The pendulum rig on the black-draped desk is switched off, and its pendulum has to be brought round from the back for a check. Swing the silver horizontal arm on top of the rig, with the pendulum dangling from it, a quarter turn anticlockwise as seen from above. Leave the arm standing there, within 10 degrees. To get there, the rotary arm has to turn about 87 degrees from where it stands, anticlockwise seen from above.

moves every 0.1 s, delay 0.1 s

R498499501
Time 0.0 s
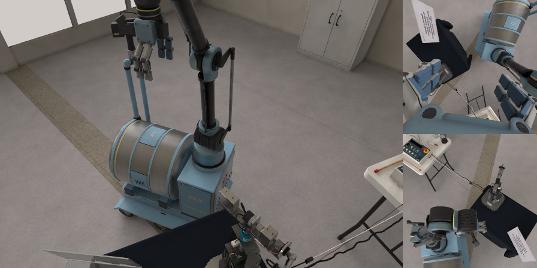C543 R462611444498600499536502593120

R499500499
R501502497500501500497
R504504494
R506505490500502501496
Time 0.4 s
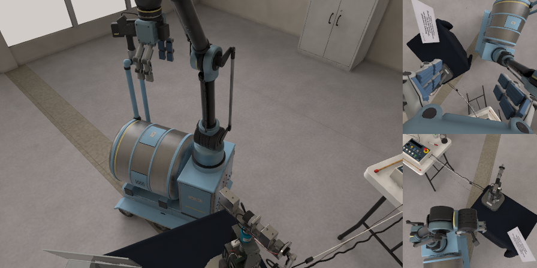C543 R463611443497600499537502593117

R508507484501503502500
R511509480501504502495
R514512476501504501500
R516513474501504502495
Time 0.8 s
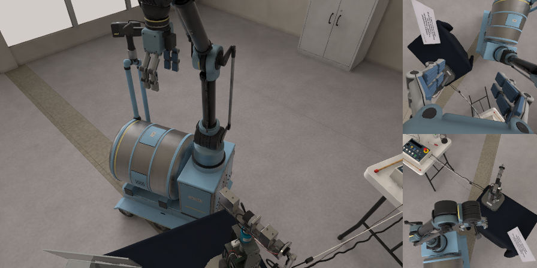C543 R468615436494600501541502591108

R518514470501505502500
R519515469501506502494
R519517466501506502500
R520518465501506502493
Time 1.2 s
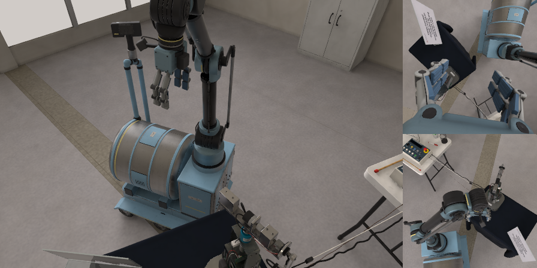C543 R477622423491599504548501588097

R521519464501507502500
R522520464502507503494
R523520463502506503500
R524520463502506502494
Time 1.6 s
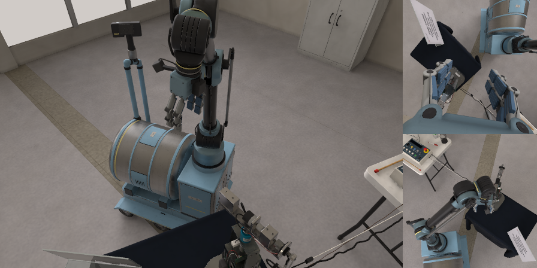C543 R487630407486599508557501582084

R524519464502507502500
R523519463502507502495
R522518464502506502500
R521518465501506502495
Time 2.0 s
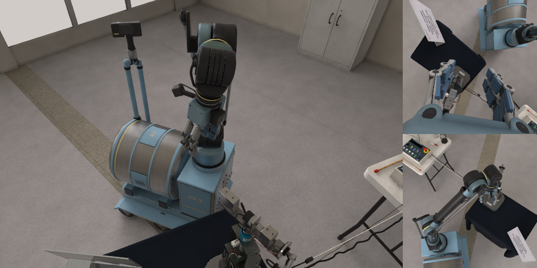C543 R498639391483598512564501576072

R520517468501506502500
R518515471502505501497
R516513474502505501500
R514512476502505501500
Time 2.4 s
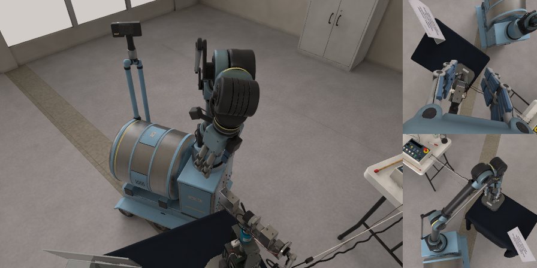C543 R507646378481597517570501571064

R512510480501504501497
R509508483501503501500
R506505488
R504504491500501500500
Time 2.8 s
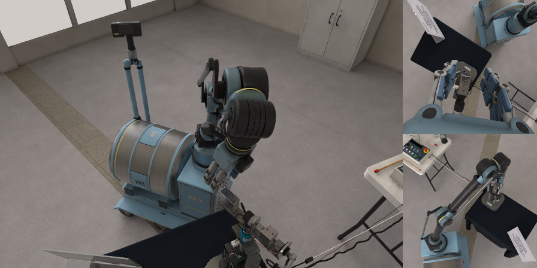C543 R513650369480596519574502567061

R502502496
hold
hold
R498499501
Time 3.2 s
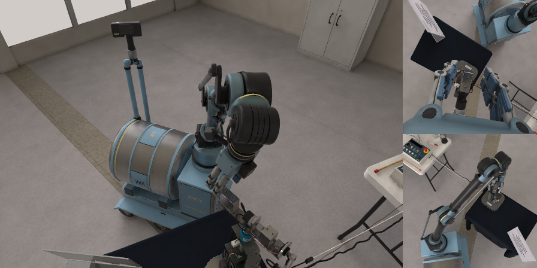C543 R514651368480596520575502567061

hold
hold
R497498501
hold
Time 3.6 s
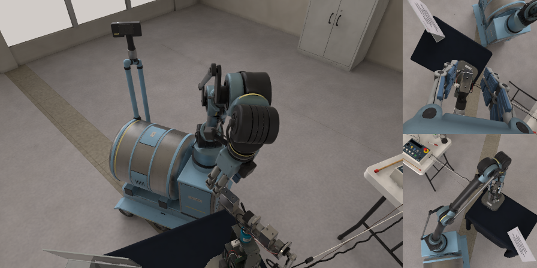C543 R514651368480596519575502567061

hold
hold
R498501500500500500497
R499502499500500500495
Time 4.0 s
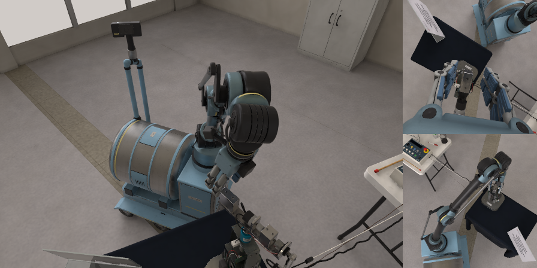C543 R513651368480596519575502567061

R501505498
R502507497500500500495
R503509497
R503510496500500499495
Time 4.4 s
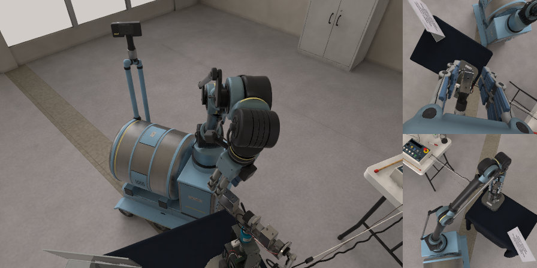C543 R514654367480596520575502567051

R504511495
R504512493500500500496
R504512494
R503511496500500500497
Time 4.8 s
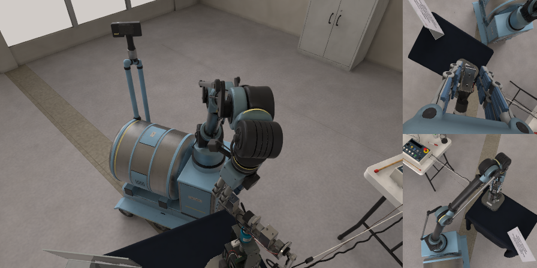C543 R517659364480596520575502567041

R502509497
R501508497
R500505498
R500503499
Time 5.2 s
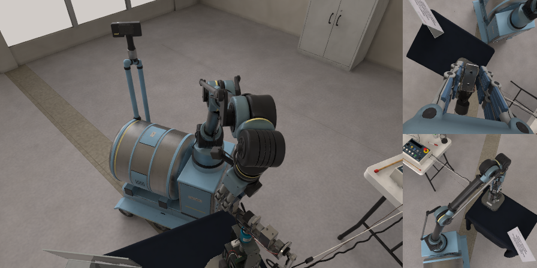C543 R518663363480596520575502567038

hold
hold
hold
R498500500500500500493
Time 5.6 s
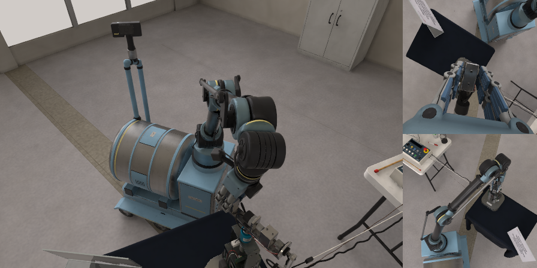C543 R518664363480596520575502567038

hold
hold
hold
R499499501500500500496
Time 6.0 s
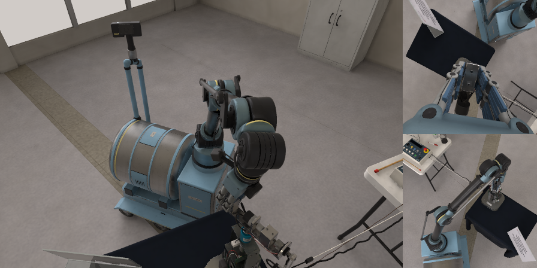C543 R518664363480596520575502567031

hold
R499499501500500500497
hold
hold
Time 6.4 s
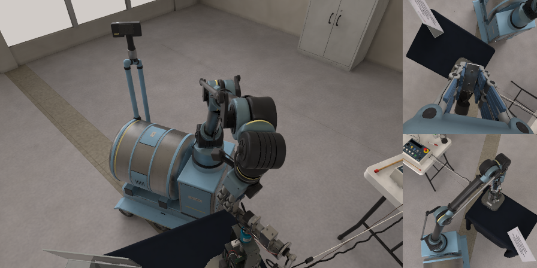C543 R518664363480596520575502566025

hold
hold
hold
hold
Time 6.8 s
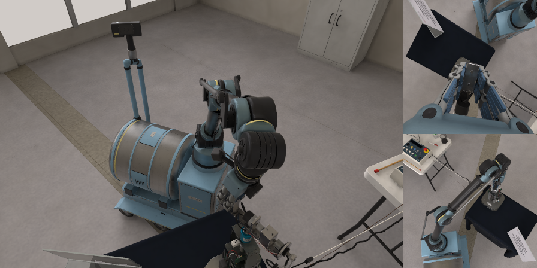C543 R518664363480596520575502566025

hold
hold
R499499500500500499500
hold
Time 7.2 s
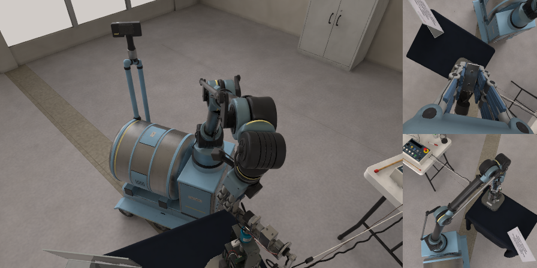C543 R518664363480596520575502566025

hold
hold
hold
R499499500500499500500
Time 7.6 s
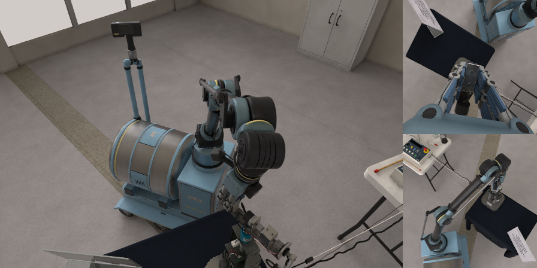C543 R518664363481596520575501566025

R498499500500498500500
R498499499500497500500
R497499499500497500500
R497499498500496500500
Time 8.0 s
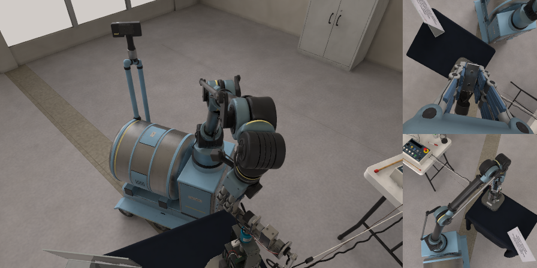C543 R518664362480596519573502568025

R496499498500495500500
R496498498500494500500
R496499497500494500500
R496499497500494500500
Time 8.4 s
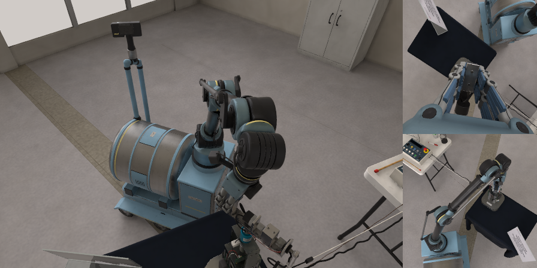C543 R517664361478596518568502574025

R496499497500493500500
R496499497500492500500
R496499496500492500500
R496499496500493500500
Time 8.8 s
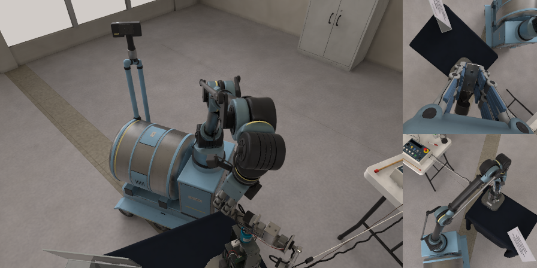C543 R515664360476596515558502581025

R497499496500492499500
R497499496500492499500
R497499496500492500500
R498500496500492500500
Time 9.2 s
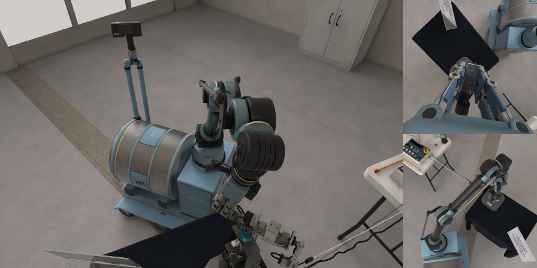C543 R514664358475596513550501587025

R498500496500492500500
R498499496500493500500
R498499497500493500500
R498499497500493499500
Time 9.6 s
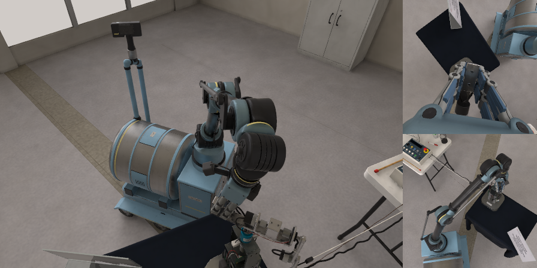C543 R513664356473596510539501592025

R498499497500494499500
R498499498500495499500
R499499498500495500500
R499499498500496500500
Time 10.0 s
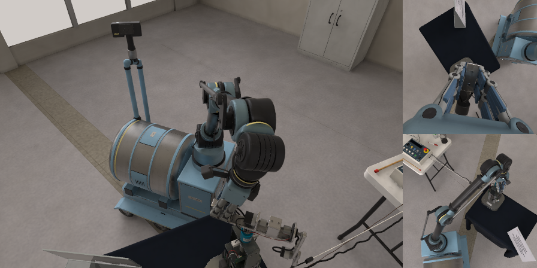C543 R513664355473596508532501595025

R499499499500497500500
R499499499
hold
R499499500500499499500
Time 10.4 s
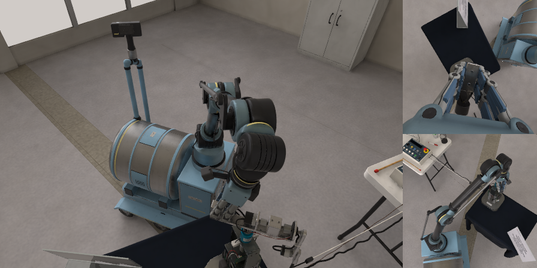C543 R513664355473596507529501596025

hold
hold
hold
hold
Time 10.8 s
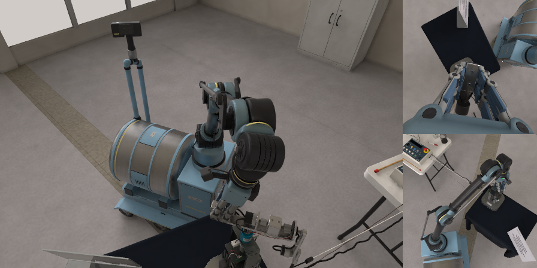C543 R513664355473596507528501596025

hold
R499500500500499500500
R499500499500498500500
R499499499500497500500
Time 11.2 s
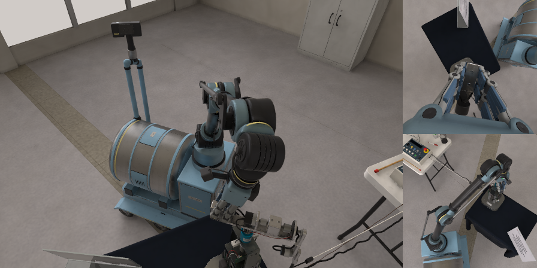C543 R513664354473596507528501596025

R499499499500497500500
R499499498500496500500
R498499498500495499500
R498499498500495499500
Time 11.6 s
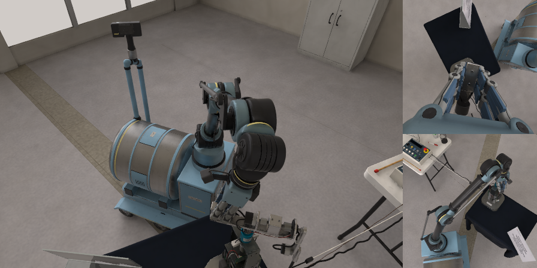C543 R512664354472596505523501597025

R498500497500495500500
R499500497500494500500
R499500497500493500500
R499500496500493500500
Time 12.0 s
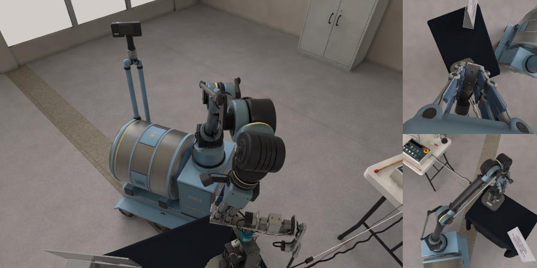C543 R512664352472596503515501599025

R499500496500492499500
R499500496500492499500
R499500495500492500500
R499499495500492500500
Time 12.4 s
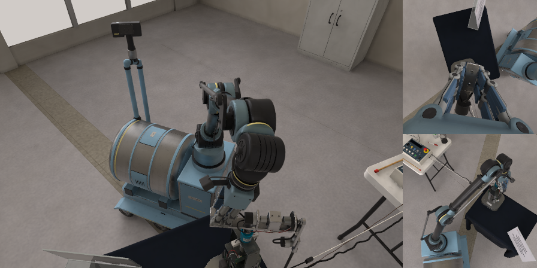C543 R512664350472596500504501600025

R499499495500491499500
R499499495500491499500
R499499495500491500500
R499499495500491500500
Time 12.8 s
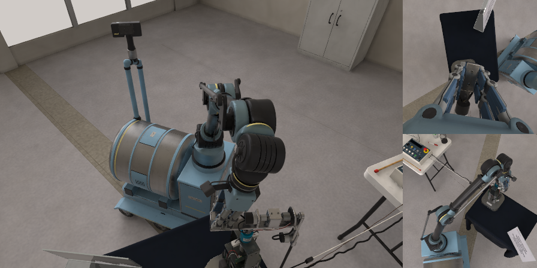C543 R512664348472596496491501600025

R500499495500492500500
R500499495500492499500
R500499495500491499500
R501499495500491500500
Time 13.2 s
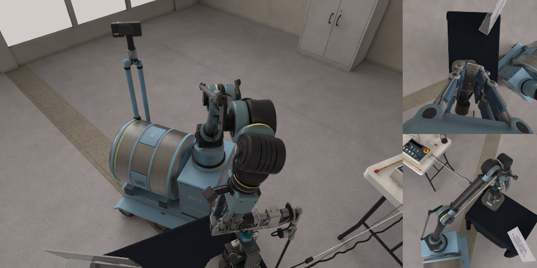C543 R512664346473596493479501598025

R501499495500491500500
R501499496500491500500
R501500496499492499500
R502500496500492499500
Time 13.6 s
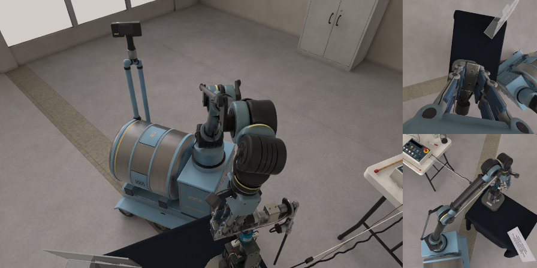C543 R512664343474596490466501594025

R501500496500492500500
R502500496500492500500
R501500496500493500500
R501500496500493499500
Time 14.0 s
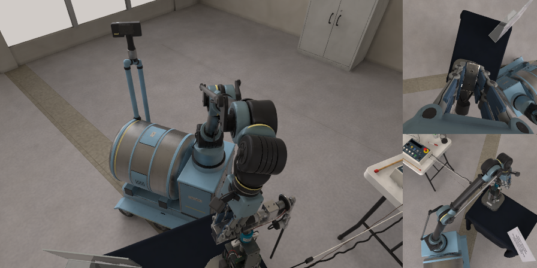C543 R513664342475596486455501589025

R501500497500493499500
R501500497500494500500
R501500497500494500500
R501500498500494499500
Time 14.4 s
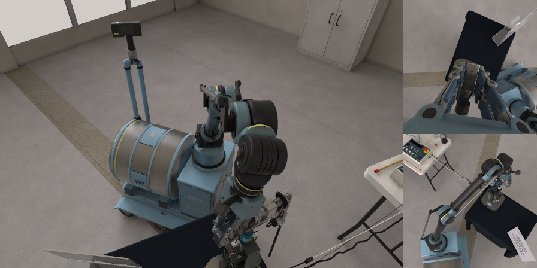C543 R514664340477596484446501584025

R501500498500495499500
R501499498500496500500
R501499499500496500500
R500499499500497499500
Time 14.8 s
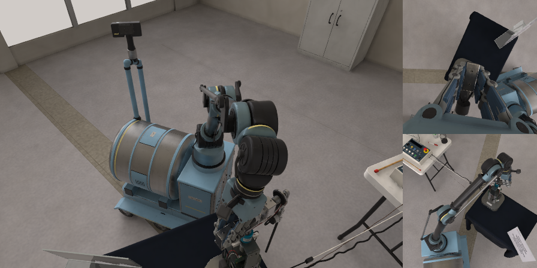C543 R515664339478596483440501580025

R500499500500498499500
hold
R500499501500499500500
hold
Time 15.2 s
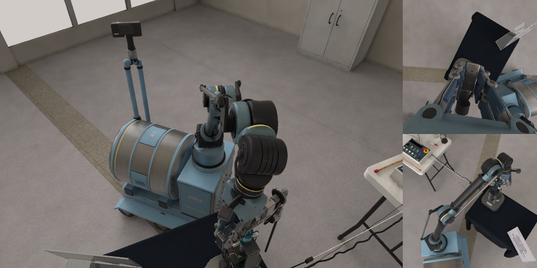C543 R515664338479596482438501578025

hold
hold
R499499501
hold
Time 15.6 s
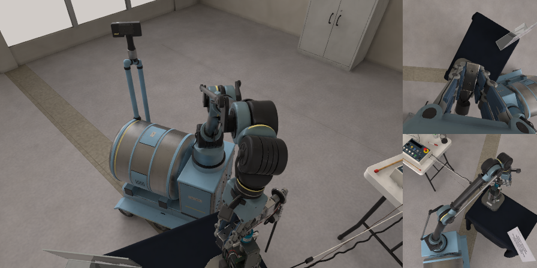C543 R515664338479596482437501578025

hold
hold
hold
hold
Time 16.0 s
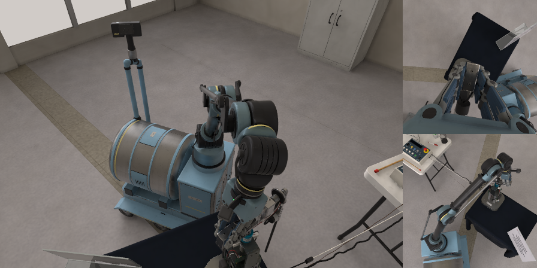C543 R515664338479596482437501578025

R499499501500500500505
hold
hold
hold
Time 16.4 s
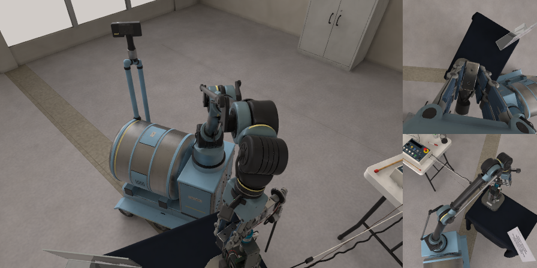C543 R515664338479596482437501578030

R498499500500500500506
hold
hold
R499499501
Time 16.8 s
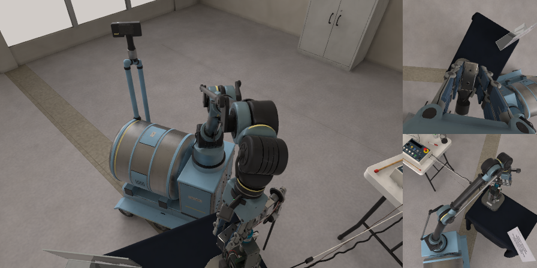C543 R515664338479596482437501578036

R499499501500500500512
hold
hold
hold
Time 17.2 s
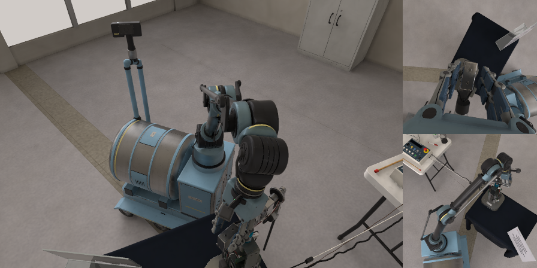C543 R515664338478596482437501578048

hold
hold
hold
hold
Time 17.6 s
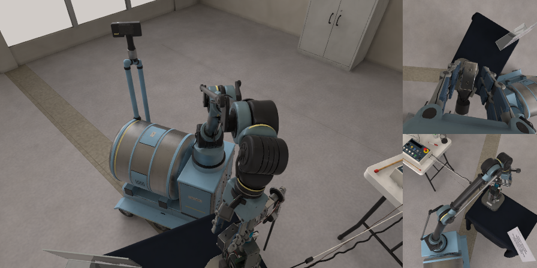C543 R515664338478596482437501578048

hold
hold
hold
hold
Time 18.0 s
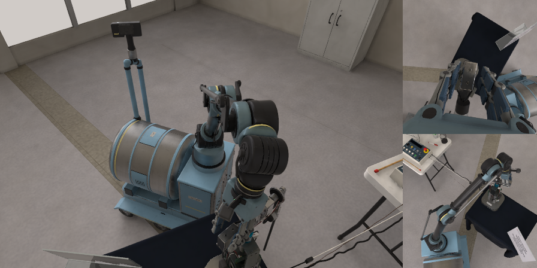C543 R515664338478596482437501578048

hold
hold
hold
hold
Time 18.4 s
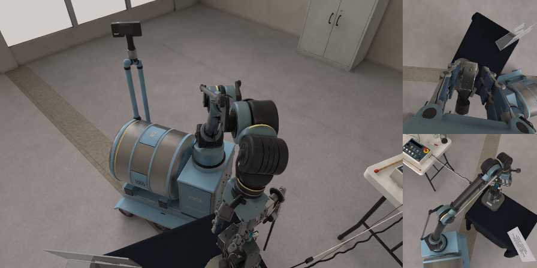C543 R515664338478596482437501578048

hold
hold
hold
hold
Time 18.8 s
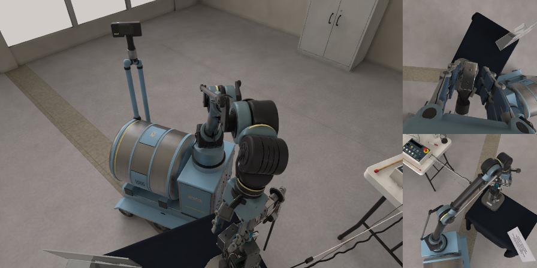C543 R515664338478596482437501578048

hold
R498499500500500500518
R498498500499500500540
R498496500498500501540
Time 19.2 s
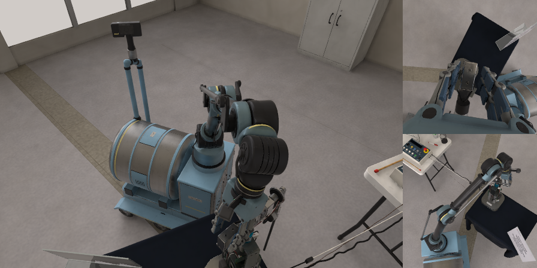C543 R515664338478596482437501578055

R499493500498500502540
R499492500498500503522
R498491500498500503517
R498491500497500503500
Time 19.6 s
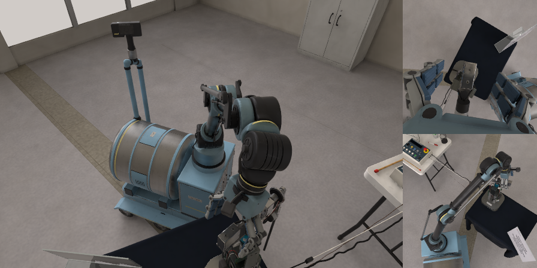C543 R515661338475595479437501578113

R498491500496500504500
R499490501496500504500
R499490500497500504500
R499490500497500504500
